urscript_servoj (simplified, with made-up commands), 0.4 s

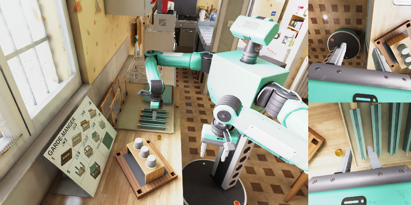R joints 80 51 -89 123 -99 88 -78, 469 -202 112, -1 0 -100, -50 -86 0, 37. L joints 96 62 -77 118 -78 104 -72, 483 302 298, 0 -1 -100, 77 -64 0, 63. Torso joints 735. Base. Camera 896 624 837, -37 -74 -56, -90 43 4
right: servoj([1.3945, 0.8876, -1.5500, 2.1441, -1.7256, 1.5350, -1.3545])
right: rq_move(169)
left: servoj([1.6740, 1.0849, -1.3438, 2.0619, -1.3688, 1.8212, -1.2502])
left: rq_move(109)
set_torso([0.735])
set_base([0.000, 0.000, 0.0000])

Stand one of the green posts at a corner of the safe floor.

right: servoj([1.3465, 0.8955, -1.5873, 2.0777, -1.7899, 1.4699, -1.4183])
right: rq_move(174)
left: servoj([1.6757, 1.0845, -1.3427, 2.0609, -1.3670, 1.8230, -1.2501])
set_torso([0.734])
set_base([0.000, 0.000, 0.0004])
